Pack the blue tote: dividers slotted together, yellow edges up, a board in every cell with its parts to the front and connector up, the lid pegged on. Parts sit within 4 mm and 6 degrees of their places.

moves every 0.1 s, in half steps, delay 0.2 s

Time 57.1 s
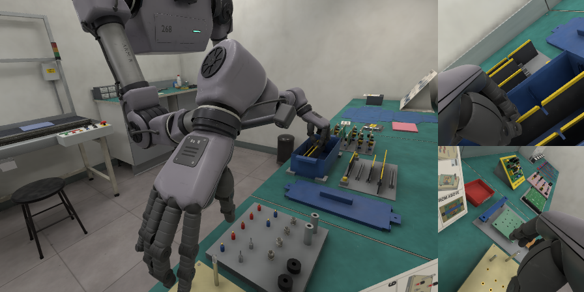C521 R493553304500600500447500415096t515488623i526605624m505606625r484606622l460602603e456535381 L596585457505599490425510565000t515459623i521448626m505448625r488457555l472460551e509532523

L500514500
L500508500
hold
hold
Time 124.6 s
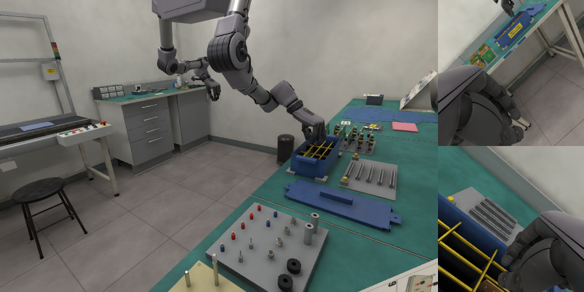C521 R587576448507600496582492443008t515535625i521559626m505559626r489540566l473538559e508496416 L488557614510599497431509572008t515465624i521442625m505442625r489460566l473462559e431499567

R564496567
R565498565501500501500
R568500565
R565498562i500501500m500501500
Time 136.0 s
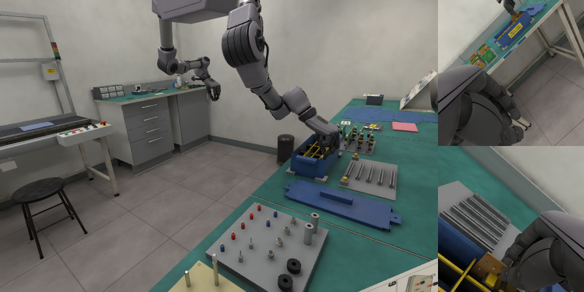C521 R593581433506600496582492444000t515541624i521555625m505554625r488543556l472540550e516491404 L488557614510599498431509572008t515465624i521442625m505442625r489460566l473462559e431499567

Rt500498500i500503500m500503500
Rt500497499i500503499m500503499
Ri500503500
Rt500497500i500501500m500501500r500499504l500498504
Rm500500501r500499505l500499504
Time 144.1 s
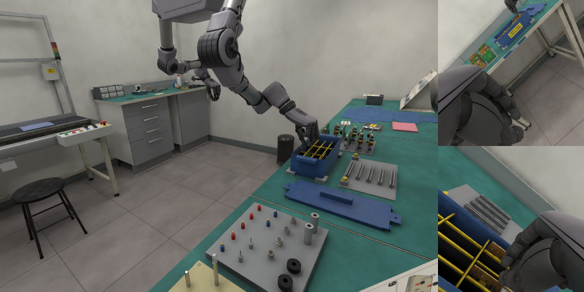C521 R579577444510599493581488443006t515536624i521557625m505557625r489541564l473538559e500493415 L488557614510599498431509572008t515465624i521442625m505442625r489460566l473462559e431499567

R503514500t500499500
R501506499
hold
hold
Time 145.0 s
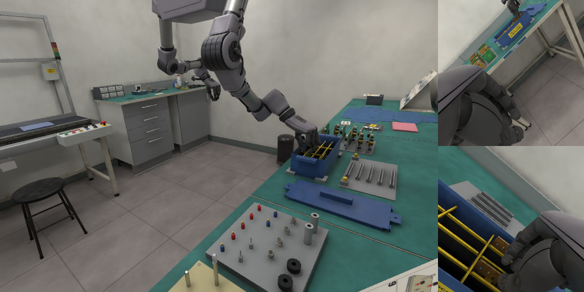C521 R580582443512599492581486443011t515533624i522560626m505560625r489540566l473538559e502494416 L488557614510599497431509572008t515465624i521442625m505442625r489460566l473462559e431499567

R499516501
R499514501
R499512501
R500508500
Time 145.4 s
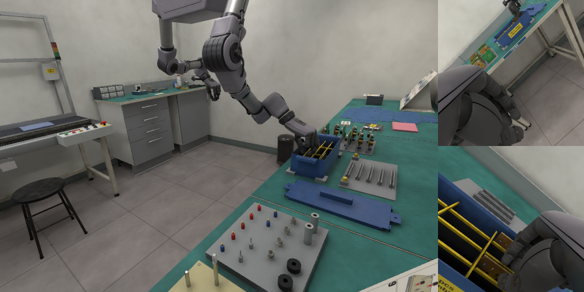C521 R580585444512599492581486443011t515533624i522560626m505560625r489540566l473538559e503495417 L488557614510599498431509572008t515465624i521442625m505442625r489460566l473462559e431499567

hold
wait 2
Rt500504500i500496500m500497500
Rt500505500i499494500m500496500
Rt500505500i499494500m500496500
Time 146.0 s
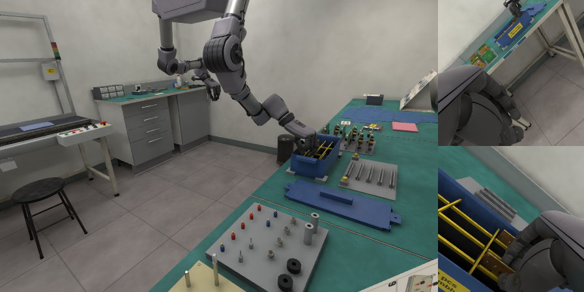C521 R580587444512599492581486443011t515533624i522560626m505560625r489540566l473538559e503496418 L488557614510599498431509572008t515465624i521442625m505442625r489460566l473462559e431499567

Rt500500499i500498499m500495500
Rt500500499i500499499m500497500
Rt501512496i499493497m500497498r500500499
Rt502525491i499487496m500493495r500500497l500500498
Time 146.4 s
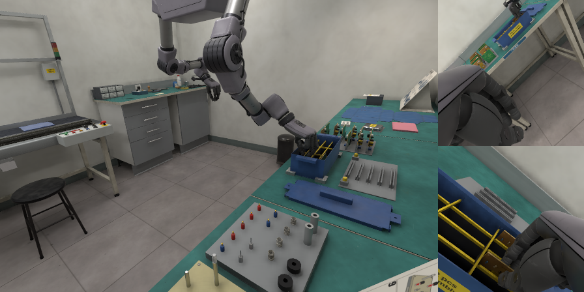C521 R580586444512599492581486443006t515535625i521556626m505556625r489540566l473538559e503496418 L488557614510599498431509572008t515465624i521442625m505442625r489460566l473462559e431499567

Rt504536484i498481492m500486491
Rt505538481i498480491m500485491r500500497l500500497
Rr500500497
Rr500500497l500500498
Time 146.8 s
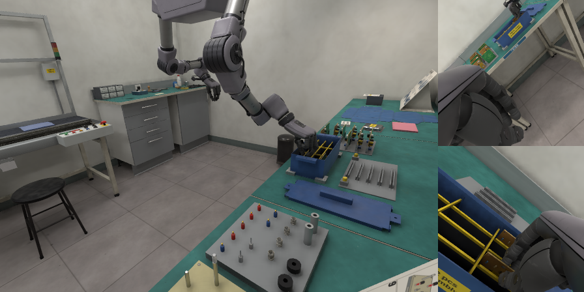C521 R579587444511599492581486443004t515535625i521555626m505555624r489540564l473538558e503496418 L488557614510599498431509572008t515465624i521442625m505442625r489460566l473462559e431499567

R501500499499500501500t502520492i499490496m500493496r500500499
R503498497500500503500t500499500i500501500m500500501r500500502l500500501
R503496497503500506500m500501500
R503496497503498506500
R503498500502498504500t500498500i500501500m500501499
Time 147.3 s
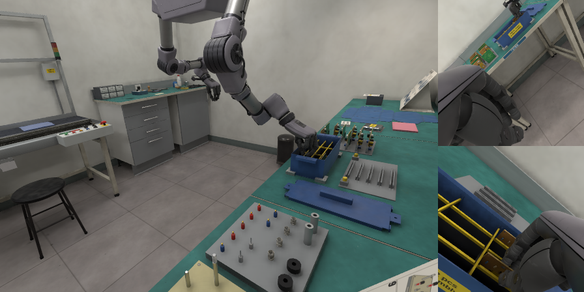C521 R580587444510599493581488443005t515535625i521555626m505554624r489540561l473538556e504496418 L488557614510599498431509572008t515465624i521442625m505442625r489460566l473462559e431499567

Rt500497500i500505500m500505500r500500501l500500501
Rt500498500m500504501r500500502l500500502
Rt501500500r500500502
Rt500501500i500501500r500500502
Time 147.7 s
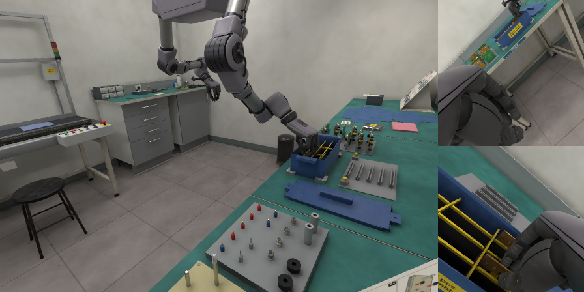C521 R580586444507600494582491443007t515534625i521556626m505556624r489540563l473538557e504495417 L488557614510599498431509572008t515465624i521442625m505442625r489460566l473462559e431499567

Rt500505500i500495500m500498501l500500501
Rt500506500m500495500
Rt500506500i499494500m500495500
Rt500506500i499494500m500494500
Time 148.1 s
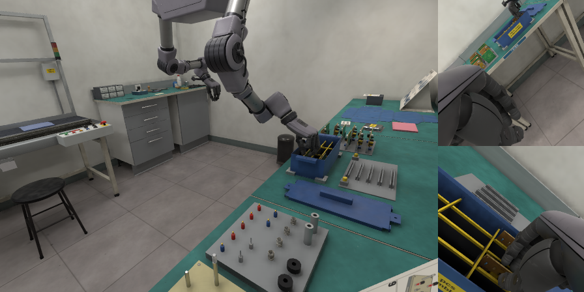C521 R580586444507600494582491443008t515535625i521558626m505558626r489540566l473538559e504495417 L488557614510599498431509572008t515465624i521442625m505442625r489460566l473462559e431499567

Rt500502499i500498499m500499499
Rt502515494i499492496m500494496r500500499l500500499
Rt504527487i499486493m500488493r500500497l500500497
Rt505535481i499482491m500484491
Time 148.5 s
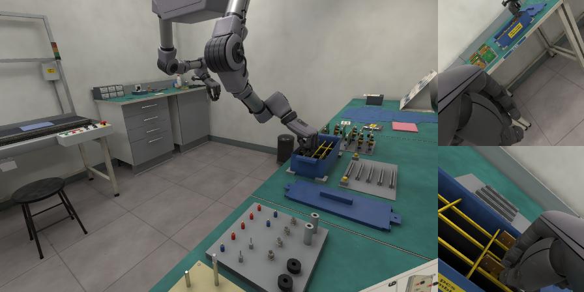C521 R580586444507600494582491443000t515539625i521553626m505554625r489540566l473538559e504495417 L488557614510599498431509572008t515465624i521442625m505442625r489460566l473462559e431499567

Rt505533482i498481491r500500497
R500498500501500501500r500500497l500500498
R501498499503500503500l500500498
R504496496506500506500r500500497l500500498
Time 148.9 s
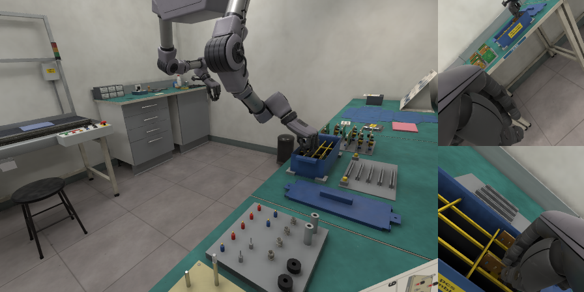C521 R580586443507600494582491443000t514542623i521553625m505552624r489540562l473538557e504495417 L489557614510599497431509572008t515465624i521442625m505442625r489460566l473462559e431499567

R504494493507500510500r500501497l500500498
R505490491507500510500
R507488493507502510500r500501498l500501498
R507482496506502508500
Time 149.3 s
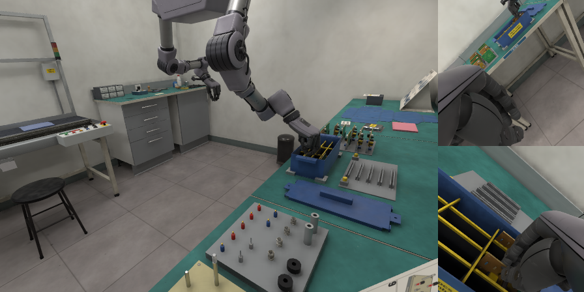C521 R581585443502600498582497443000t514542623i521553625m505552624r488541559l473538554e506494414 L488557614510599497431509572008t515465624i521442625m505442625r489460566l473462559e431499567

R504478498r500501498l500501498
R501474499
R499474499
R500478500r500501499l500501499
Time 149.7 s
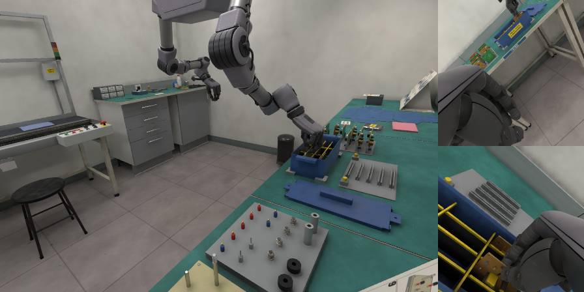C521 R582581442498600502581503442000t514542623i521553625m505552624r488542557l472539552e508493410 L489557614510599497431509572008t515465624i521442625m505442625r489460566l473462559e431499567

R499486499
R500492500
hold
hold
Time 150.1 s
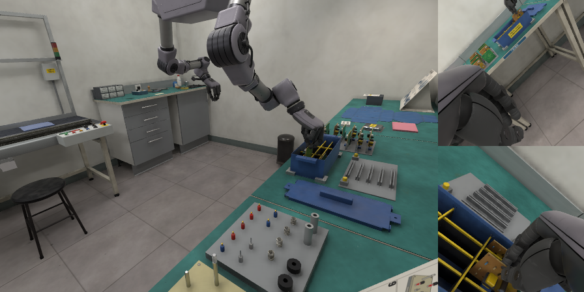C521 R581577442498600501582503442000t514542623i521553625m505552624r488543555l472540551e507491408 L488557614510599497431509572008t515465624i521442625m505442625r489460566l473462559e431499567

hold
R501496499499498499500
R501492499496498496500
R501484499491496495500
R501478501490496493500
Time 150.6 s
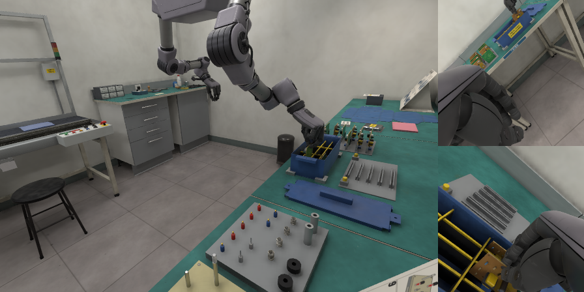C521 R582577442499600501582502443000t514542623i521553625m505552624r488543555l472540551e507491408 L488557614510599498431509572008t515465624i521442625m505442625r489460566l473462559e431499567

R501468501
R500462500
R499462501
R490468507
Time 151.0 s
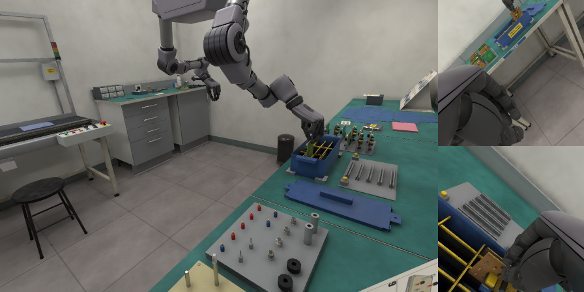C521 R582571442502600496583496444000t515542623i521553625m505552624r488543555l472540551e505490408 L488557614510599498431509572008t515465624i521442625m505442625r489460566l473462559e431499567

R479478516
R472486520
R475492518
R482494513
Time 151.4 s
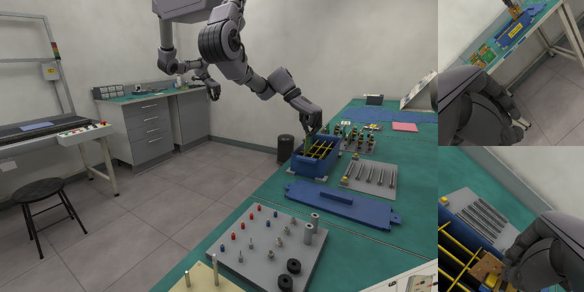C521 R579565444502600496583496444000t515542623i521553625m505552624r488543555l472540551e501489408 L488557614510599497431509572008t515465624i521442625m505442625r489460566l473462559e431499567

hold
R499500501
hold
hold
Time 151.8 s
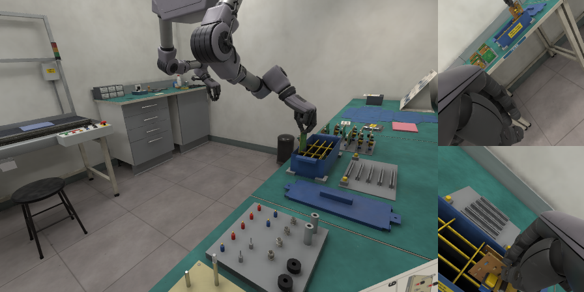C521 R576564446502600496583496444000t515542623i521553625m505552624r488543555l472540551e496489412 L488557614510599498431509572008t515465624i521442625m505442625r489460566l473462559e431499567

R499502501
R499506501499500499500
R499512501
R499518501501502499500
R500522503t506531483i498480490m500486492
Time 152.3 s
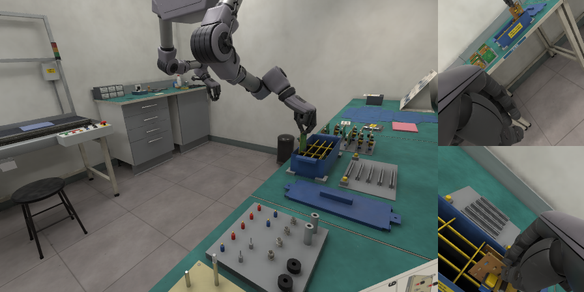C521 R576565446503600495583495444000t515542623i521553625m505552624r488543555l472540551e496489412 L488557614510599498431509572008t515465624i521442625m505442625r489460566l473462559e431499567

R500526503
R501528501
R500528500
R499528499
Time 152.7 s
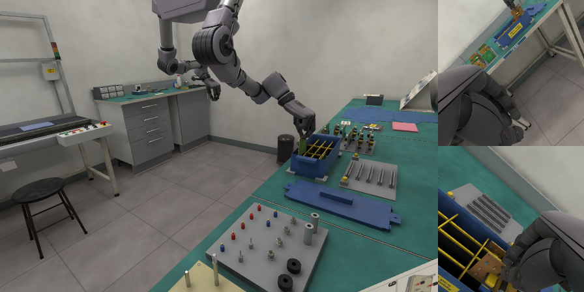C521 R576570446503600496582495444000t515542623i521553625m505552624r488543555l472540551e497490414 L488557614510599498431509572008t515465624i521442625m505442625r489460566l473462559e431499567

R499528501
R499526501
R499524501
R499518501
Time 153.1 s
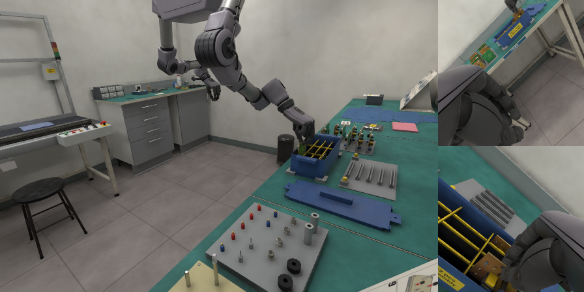C521 R576576446503600496582495444000t515542623i521553625m505552624r488543555l472540551e498492415 L488557614510599498431509572008t515465624i521442625m505442625r489460566l473462559e431499567

R500512503
hold
hold
hold
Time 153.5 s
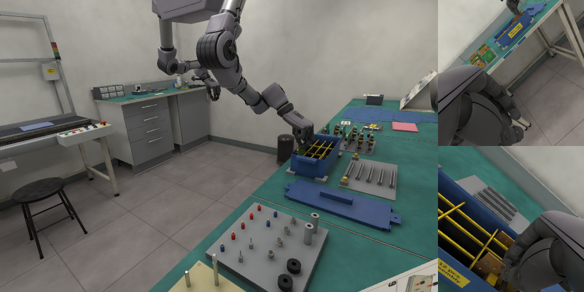C521 R576579447503600496582495444000t515542623i521553625m505552624r488543555l472540551e499493417 L488557614510599498431509572008t515465624i521442625m505442625r489460566l473462559e431499567

R500502497
R500504497
R499508499
R500512500
R500516500
R500516497
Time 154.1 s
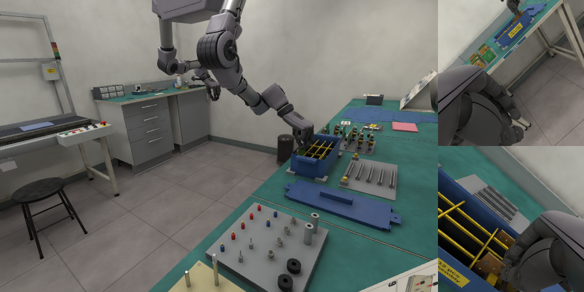C521 R576580446503600496582495444000t515542623i521553625m505552624r488543555l472540551e499493417 L488557614510599497431509572008t515465624i521442625m505442625r489460566l473462559e431499567

R499516499
R499514499
R499514499
R499514499
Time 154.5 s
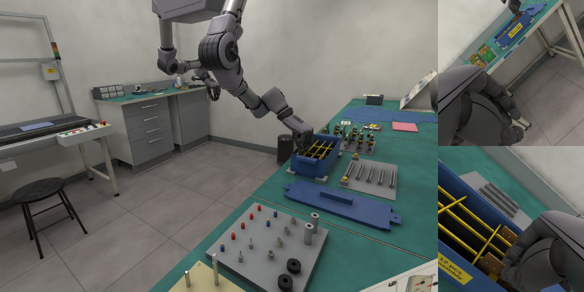C521 R576583446503600496582495444000t515542623i521553625m505552624r488543555l472540551e500494417 L488557614510599498431509572008t515465624i521442625m505442625r489460566l473462559e431499567

R500510500
R500506500
hold
hold
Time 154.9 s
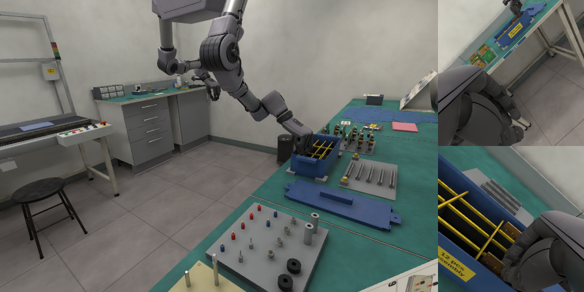C521 R576586446503600496582495444000t515543623i521553625m505552624r488543555l472540551e501495418 L488557614510599498431509572008t515465624i521442625m505442625r489460566l473462559e431499567

R501502499t503516493i499489496m500493497
R503504497t500499500i500499500m500499500
Ri500501500m500501500
hold
Rt500501500i500501500m500501500
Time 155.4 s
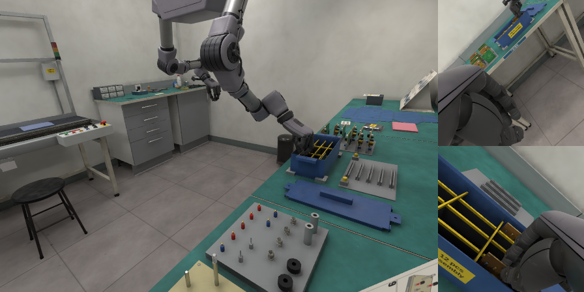C521 R576586446503600496582495444000t515541624i521554626m505553625r488543555l472540551e501495418 L489557614510599497431509572008t515465624i521442625m505442625r489460566l473462559e431499567

Rt500500499i500501500m500501500
Rt500499500i500502500m500502500
Rt500499499i500502499
Rt500499500
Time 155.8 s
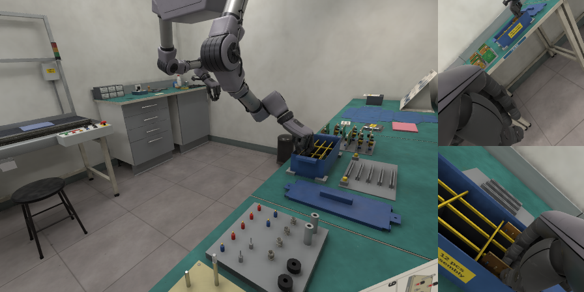C521 R576587446503600496582495444000t515540624i521556626m505555625r488543555l472540551e502495418 L489557614510599497431509572008t515465624i521442625m505442625r489460566l473462559e431499567

hold
hold
R500492500i500499500
R500484500t500498500
R500472500i500500501r500499503l500499502
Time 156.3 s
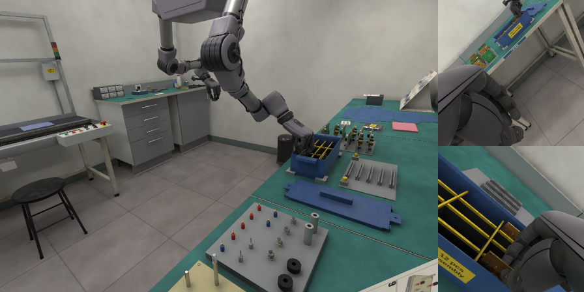C521 R576587446503600496582495444002t515540623i521557625m505556625r488543555l472540551e502495418 L489557614510599498431509572008t515465624i521442625m505442625r489460566l473462559e431499567

R501466501t500498501r500499505l501498505
R510464507m500501500r500499505l501498506
R522470515t500498501i500501500m500502501r500499505l500498505
R547480529r500499505l500500504
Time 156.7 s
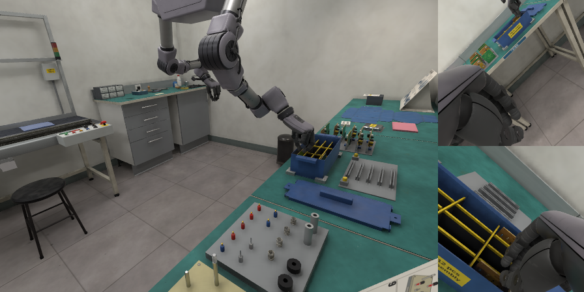C521 R576582446503600496582495444004t515538623i521557625m505556625r488542558l473539553e500493416 L488557614510599497431509572008t515465624i521442625m505442625r489460566l473462559e431499567

R569492544r500499505
R580498552i500501500m500501500r500499503l500500502
R578500555t501499500r500499502
R578500555
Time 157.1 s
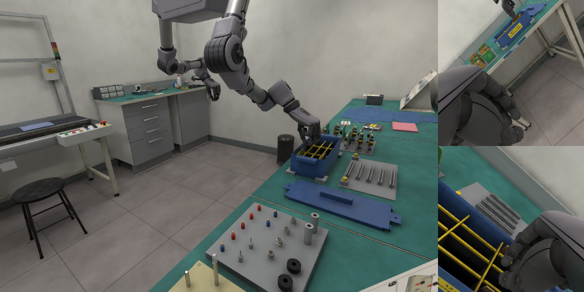C521 R585577451503600496582495444007t514536624i521558625m505558626r489541564l473538559e506497419 L488557614510599497431509572008t515465624i521442625m505442625r489460566l473462559e431499567

R579498553t500499500i500501500m500501500
R578498552t500499500
R578498552i500501500m500501500
R578498555501502499500
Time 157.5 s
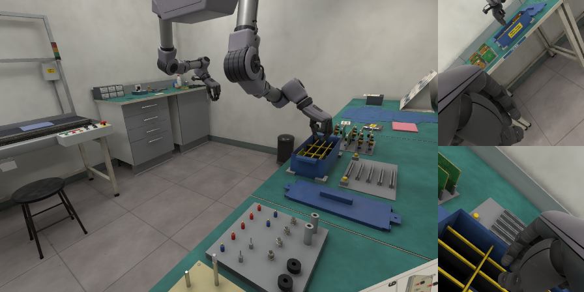C521 R601577462503600496582495444009t515535624i521559625m505559625r489540566l473537560e519504428 L488557614510599498431509572008t515465624i521442625m505442625r489460566l473462559e431499567

R576496554t500499500i500501500m500501500
R578496555
R578496552t500499500
R579494551
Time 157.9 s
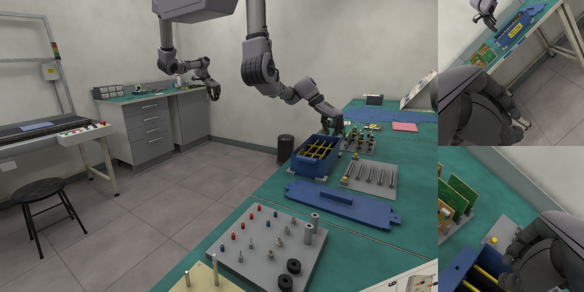C521 R617577473503600496582495443010t515534624i522560625m505560625r489540566l473537560e533509439 L488557614510599498431509572008t515465624i521442625m505442625r489460566l473462559e431499567

R580494552t500499500i500501500m500501500
R578496552
R572498552
R566500547
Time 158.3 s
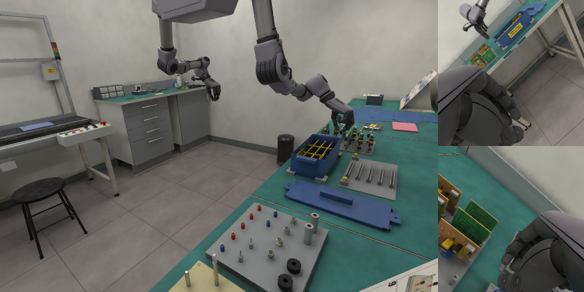C521 R633576484503600496582495443012t515533624i522560625m505560625r489540566l473537560e547509452 L488557614510599498431509572008t515465624i521442625m505442625r489460566l473462559e431499567

R560504541500500497500
R540514525
R517524511
R501526501
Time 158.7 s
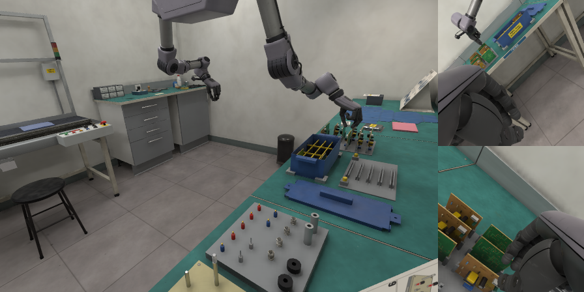C521 R647576493504600496582495443013t515533624i522561625m505561625r489540566l473537560e560505465 L489557614510599498431509572008t515465624i521442625m505442625r489460566l473462559e431499567

R499520499
hold
R500502500
hold
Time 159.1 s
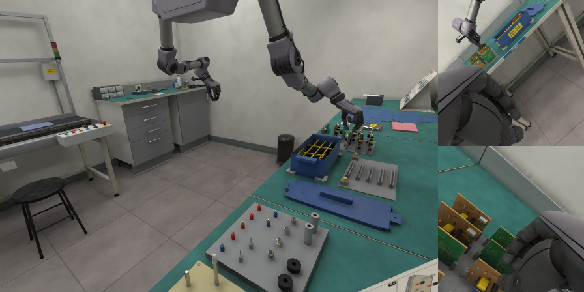C521 R649581495504600496582494443013t515533624i522561625m505561625r489540566l473537560e563503470 L488557614510599498431509572008t515465624i521442625m505442625r489460566l473462559e431499567

hold
R500502500
R500506500
R501512501
R500516503
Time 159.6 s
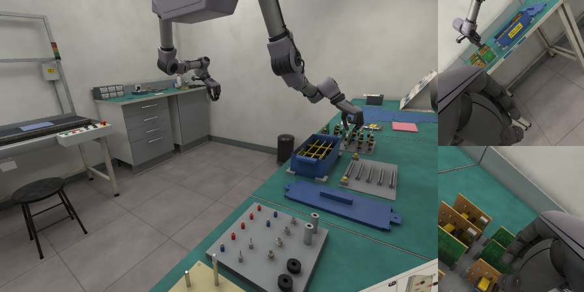C521 R650581495504600496582494443013t515533624i522561625m505561625r489540566l473537560e563503470 L488557614510599497431509572008t515465624i521442625m505442625r489460566l473462559e431499567

R499516501
R499516501
R501510501
R501506501
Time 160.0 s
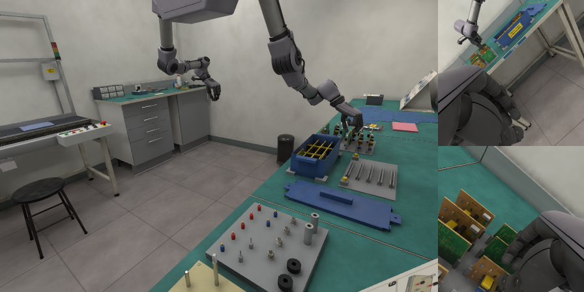C521 R649584495504600496582494443013t515533624i522561625m505561625r489540566l473537560e564503472 L488557614510599498431509572008t515465624i521442625m505442625r489460566l473462559e431499567

hold
hold
hold
Rt500502500i500498500m500498500
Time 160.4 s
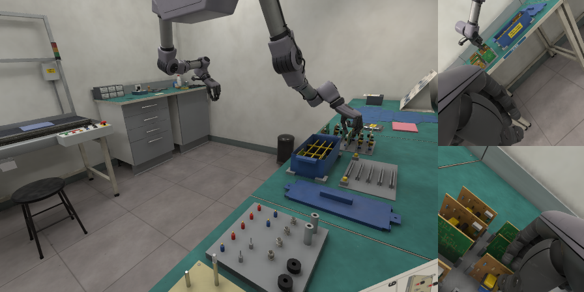C521 R650586495504600496582494443013t515533624i522561625m505561625r489540566l473537560e565502473 L488557614510599498431509572008t515465624i521442625m505442625r489460566l473462559e431499567

Rt500505500i499494500m500495500
Rt500505500m500495500
Rt500505500i499494500m500494500
Rt500505500i499494500m500494500
Rt500505500m500495500
